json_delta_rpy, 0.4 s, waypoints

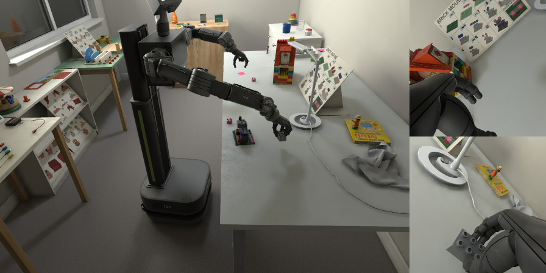R 649 -241 808, 1 0 -100, 95 32 0, 26, tips 13 21 104, 20 59 105, 5 60 105, -8 35 47, -18 35 42. L 401 402 907, 0 0 -100, -98 -18 0, 52, tips 13 -7 104, 20 -71 105, 6 -72 105, -8 -34 55, -18 -33 50. Base. Camera 554 -1363 1527, -20 81 -55, 98 20 -6

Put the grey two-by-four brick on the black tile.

{"right": {"position": {"x": -3.7, "y": 1.3, "z": 6.8}, "rotation": {"roll": 0.0, "pitch": 0.1, "yaw": 0.0}, "grip": 0.14, "thumb": {"thumb_x": 1.9, "thumb_y": 20.7, "thumb_z": -6.5}, "index": {"index_x": -0.8, "index_y": -11.5, "index_z": -3.0}, "middle": {"middle_x": -0.7, "middle_y": -9.5, "middle_z": -3.1}, "ring": {"ring_x": -0.2, "ring_y": 0.6, "ring_z": 0.3}, "little": {"little_x": 0.5, "little_y": -0.7, "little_z": 0.6}}, "left": {"position": {"x": 0.4, "y": -0.1, "z": -0.1}, "thumb": {"thumb_x": 0.0, "thumb_y": -0.1, "thumb_z": 0.0}, "index": {"index_x": 0.1, "index_y": -0.5, "index_z": 0.3}, "ring": {"ring_x": 0.0, "ring_y": -0.1, "ring_z": 0.0}, "little": {"little_x": 0.2, "little_y": 0.1, "little_z": 0.0}}, "base": {"forward": -0.2, "left": 0.0, "turn_left": 0.0}}
